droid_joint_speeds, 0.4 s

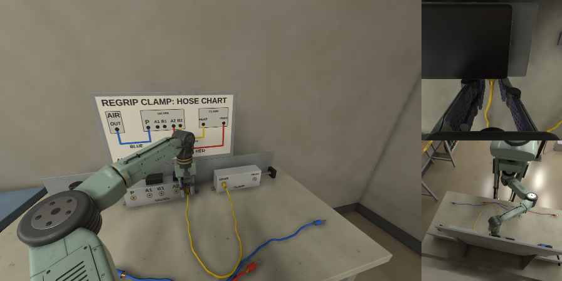R joints -42 106 82 88 -106 -98 -48, 767 -39 64, 0 0 -100, 0 -100 0, 22. Torso joints 579. Base. Camera 246 -22 499, 91 -22 -35, -24 -97 0

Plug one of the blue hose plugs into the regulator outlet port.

[-0.03, 0.02, -0.03, 0.04, -0.02, -0.02, -0.02, 0.64, 0.000, 0.000, 0.000, 0.000]
